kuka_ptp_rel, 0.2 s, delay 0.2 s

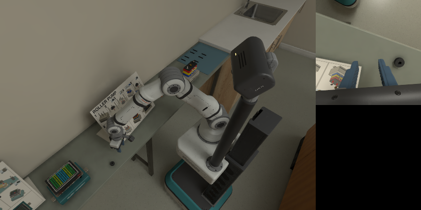R joints -57 37 101 0 43 25, 358 458 954, 0 0 -100, -53 85 0, 38. Torso joints 556. Base. Camera -185 663 1947, 48 -44 -75, -68 -73 0

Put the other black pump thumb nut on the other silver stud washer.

PTP_REL {A1 -1.43, A2 3.07, A3 -3.86, A4 0.18, A5 0.56, A6 0.79}
